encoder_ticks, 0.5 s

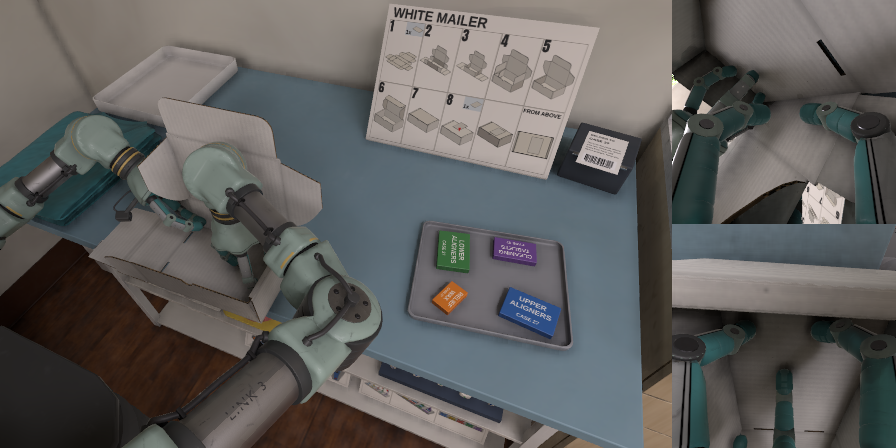R joints 68 18 -68 93 116 -131 -39, 506 -62 877, 1 0 -100, -91 42 -1, 57, tips 0 -37 147, 31 18 146, -31 18 146. L joints 49 29 -38 86 -117 95 86, 545 67 916, 0 -79 -62, 20 61 -77, 36, tips 0 25 145, 19 -11 145, -31 -4 146. Torso joints 356. Base. Camera 169 -425 1511, 58 30 -76, 40 -91 -6
2817,2257,1272,3110,3369,553,1603,57,0,-37,147,31,18,146,-31,18,146,2608,2375,1612,3023,718,3132,3031,36,0,25,145,19,-11,145,-31,-4,146,356,0,0,2048

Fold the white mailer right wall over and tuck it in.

2804,2255,1276,3099,3359,555,1588,45,0,-32,146,26,15,145,-26,15,146,2605,2375,1615,3030,713,3130,3050,27,0,41,147,-8,5,130,11,6,126,356,0,0,2048
